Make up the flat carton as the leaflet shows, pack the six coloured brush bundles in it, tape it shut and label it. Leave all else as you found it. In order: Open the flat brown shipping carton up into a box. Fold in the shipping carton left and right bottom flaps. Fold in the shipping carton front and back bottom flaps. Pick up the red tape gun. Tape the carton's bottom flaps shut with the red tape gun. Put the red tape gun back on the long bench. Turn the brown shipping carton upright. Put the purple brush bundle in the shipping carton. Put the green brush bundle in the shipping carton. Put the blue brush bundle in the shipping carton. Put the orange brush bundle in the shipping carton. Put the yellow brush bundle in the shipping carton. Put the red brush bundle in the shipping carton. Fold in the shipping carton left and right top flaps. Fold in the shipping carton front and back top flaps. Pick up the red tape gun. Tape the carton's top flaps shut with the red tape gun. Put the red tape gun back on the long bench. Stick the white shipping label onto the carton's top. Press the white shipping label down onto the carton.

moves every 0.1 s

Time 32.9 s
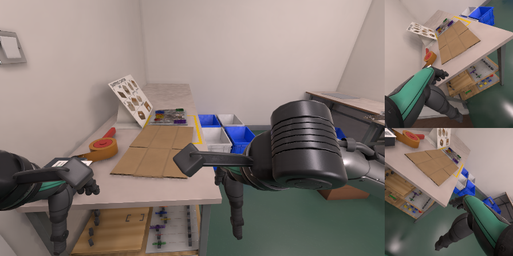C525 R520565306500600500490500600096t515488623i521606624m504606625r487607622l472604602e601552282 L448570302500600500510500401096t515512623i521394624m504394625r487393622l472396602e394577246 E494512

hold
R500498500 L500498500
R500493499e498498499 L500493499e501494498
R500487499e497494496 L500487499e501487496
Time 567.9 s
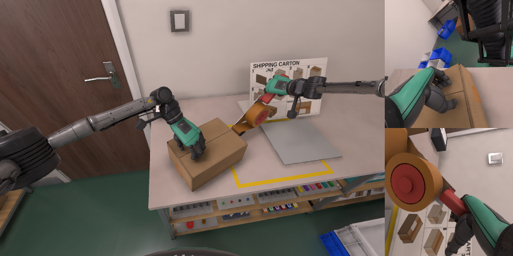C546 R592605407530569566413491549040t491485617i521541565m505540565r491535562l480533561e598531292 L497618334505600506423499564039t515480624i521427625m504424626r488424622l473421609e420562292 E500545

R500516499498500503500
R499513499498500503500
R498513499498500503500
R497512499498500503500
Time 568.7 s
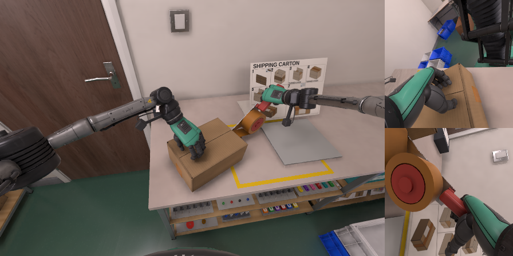C546 R591616406526573563414488550040t491485617i521541565m505540565r491535562l480533561e596542293 L497618334505600506423499564039t515480624i521427625m504424626r488424622l473421609e420563292 E500545

hold
R499499500
hold
hold
R497500498498499501500
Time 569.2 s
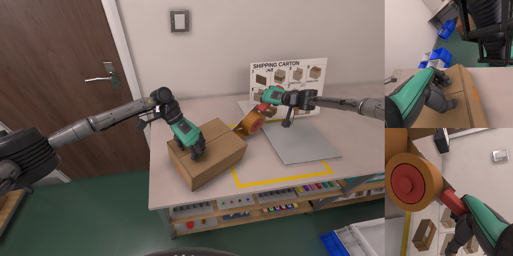C546 R591617406526573563414487550040t491485617i521541565m505540565r491535562l480533561e596542293 L497618334505600506423499564039t515480624i521427625m504424626r488424622l473421609e420563292 E500545

R494500496
R493500496498500502500
R495500497497500503500
R496499498497500503500
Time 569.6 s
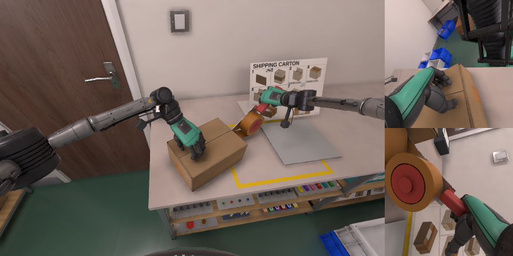C546 R589617405524574562414487549040t491485617i521541565m505540565r491535562l480533561e597541293 L497618334505600506423499564039t515480624i521427625m504424626r488424622l473421609e420563292 E500545

R496499498497500503500
R496500498497500504500
R496500499497500504500i500502498m501501499r500503496
R496499498497500504500i499503497
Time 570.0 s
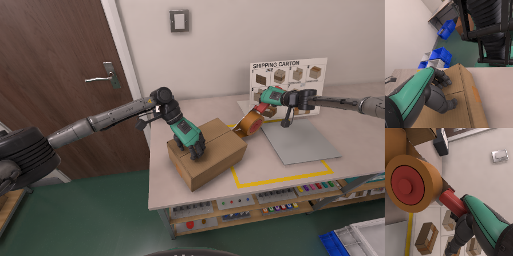C546 R588617405523576561414486549040t491485617i521541566m505540565r490535562l480533561e596541293 L497618334504600506423499564040t515480624i521427625m504424626r488424622l473421609e419563292 E500545

Rm501502497
Ri499502495m501503495r500502494
R497499499t498501500i500501494m500502494
Rt497502500i501501492m500502493r499502492
hold
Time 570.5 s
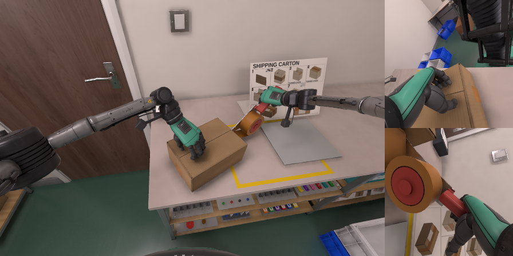C546 R588617405522576561414486549039t489486617i520541566m506540565r490535562l480533561e596541293 L497618334504600506423499564039t515480624i521427625m504424626r488424622l473421609e419563292 E500545

hold
R496496498497500503500i501503497m500501498r500503496
R496494497497500504500r501503496e503498498
R495492497m500502497
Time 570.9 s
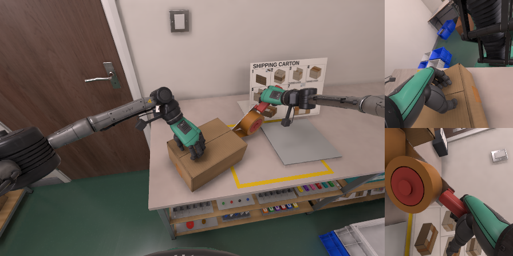C546 R588617405522577560414486549038t488487617i521541567m505540566r490535563l480533561e597541293 L497618334504600506423499564039t515480624i521427625m504424626r488424622l473421609e420563292 E500545

R496493497i500502495m500503495r501503495
R495493497i500501494m500502494r501502494
R494492497t500499500i499501493r500502493
R494492498498500502500
